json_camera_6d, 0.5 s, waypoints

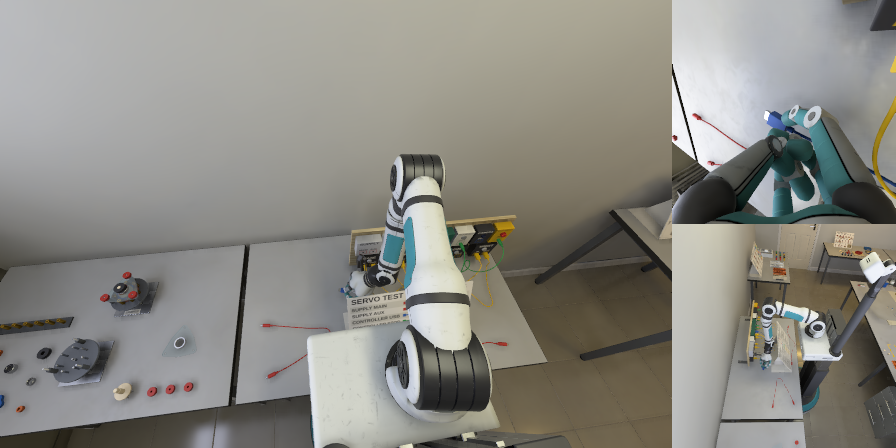R 46 268 1073, -51 44 74, 58 81 -8, 21, tips 0 32 88, 12 -7 145, -7 -8 126, -10 8 144, 18 4 103. Base. Camera 1875, 0 -60 -80
{"arm": {"position": [0.046, 0.268, 1.073], "rotation": [0.635, -0.396, 0.663, 0.584, 0.808, -0.076], "gripper": 0.021, "thumb": [0.000, 0.032, 0.088], "index": [0.012, -0.007, 0.145], "middle": [-0.007, -0.008, 0.126], "ring": [-0.010, 0.008, 0.144], "little": [0.018, 0.004, 0.103]}, "base": [0.000, 0.000, 0.000]}

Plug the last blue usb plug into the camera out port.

{"arm": {"position": [0.060, 0.199, 0.976], "rotation": [0.720, -0.251, 0.647, 0.413, 0.904, -0.108], "gripper": 0.021, "thumb": [0.000, 0.028, 0.100], "index": [-0.005, 0.002, 0.133], "middle": [-0.013, -0.018, 0.111], "ring": [0.005, -0.004, 0.132], "little": [0.020, 0.006, 0.093]}, "base": [0.000, 0.000, 0.000]}
